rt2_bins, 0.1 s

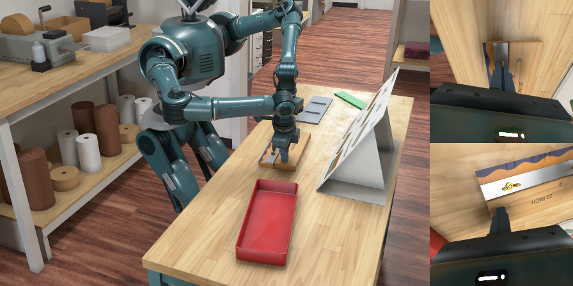R 515 -240 38, -4 26 -97, -16 95 26, 0. L 443 -70 45, 0 0 -100, 99 -10 0, 2. Base. Camera 991 -1452 760, -46 76 -46, 86 50 -3

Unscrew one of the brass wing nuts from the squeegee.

0 128 128 128 128 128 128 255 128 129 128 128 128 129 157 128 128 128
